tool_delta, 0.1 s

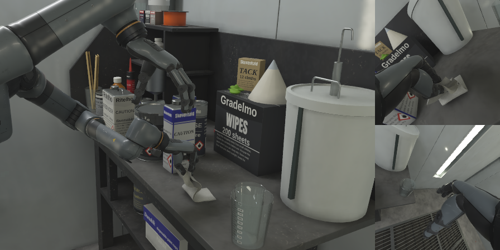R -47 197 796, 0 100 0, 96 0 -27, 96, tips 17 -13 122, 29 106 123, 6 107 125, -18 107 121. L 29 511 1138, 30 94 14, -87 33 -37, 0, tips 15 -28 124, 23 -41 121, 6 -42 122, -14 -43 56. Camera 598, 1 30 95, 100 -3 0

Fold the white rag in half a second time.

R500500500 L500485510482500500500t503478493i500503499m500504497r500500500
